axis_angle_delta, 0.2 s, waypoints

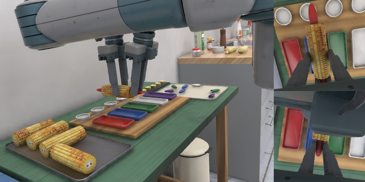R 514 -11 110, 26 0 -96, 0 -100 0, 18. L 585 -11 106, -1 0 -100, -1 -100 0, 44. Base. Camera 23 654 321, 57 -78 -25, -82 -57 -10

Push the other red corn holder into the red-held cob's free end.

right position: -0.2 0.0 0.1; rotation: -0.31 0.82 0.48 0.2; gripper: 0.0
left position: 0.2 0.1 0.0; rotation: 0.06 -0.99 0.09 0.6; gripper: 3.4
base: 0.0 0.0 0.0
